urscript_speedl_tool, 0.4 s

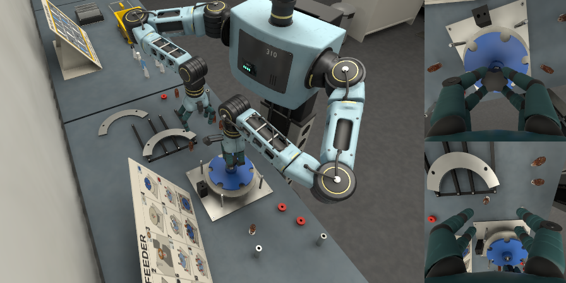R -69 750 742, -1 100 0, 91 1 41, 69, tips 18 -43 131, 19 43 131, -19 43 131, -19 -43 131. L 50 767 581, 0 100 0, -20 0 98, 20, tips 18 17 130, 19 -19 130, -19 -18 131, -19 16 131. Base. Camera 1753, -1 76 65, 100 2 0

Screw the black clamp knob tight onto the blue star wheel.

speedl(in_tool([0.000, 0.000, 0.000, 0.00, 0.00, 0.00]), a=5) # right
rq_move(96) # right
set_thumb([0.000, 0.000, 0.000]) # right
set_index([0.000, 0.000, 0.000]) # right
set_middle([0.000, 0.000, 0.000]) # right
set_ring([0.000, 0.000, 0.000]) # right
speedl(in_tool([0.001, 0.004, 0.010, -0.01, 0.01, -0.05]), a=5) # left
rq_move(242) # left
set_thumb([0.000, 0.000, 0.000]) # left
set_index([0.000, 0.000, 0.000]) # left
set_middle([0.000, 0.000, 0.000]) # left
set_ring([0.000, 0.000, 0.000]) # left
set_base([0.000, 0.000, 0.000])
